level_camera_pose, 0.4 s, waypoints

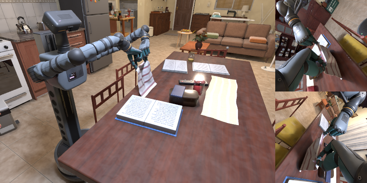R 1 373 964, 31 94 -17, 53 -2 85, 0, tips 15 31 124, 19 45 124, 6 45 62, -10 43 56, -22 42 51. L 64 371 1092, 32 93 -16, 40 2 91, 0, tips 15 -39 124, 23 -49 125, 6 -45 63, -10 -43 56, -22 -42 51. Camera 568, 1 50 86, 100 -1 0
R500593491531594483553498585000t500500500i500500500m500500500r500500500l500500500 L516593523532593484540502591000t500500500i500500500m500500500r500500500l500500500

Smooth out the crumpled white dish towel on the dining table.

R499574485543587475552498585000t501512496i501488494 L515574517546586478541502591000t502486495i496513494
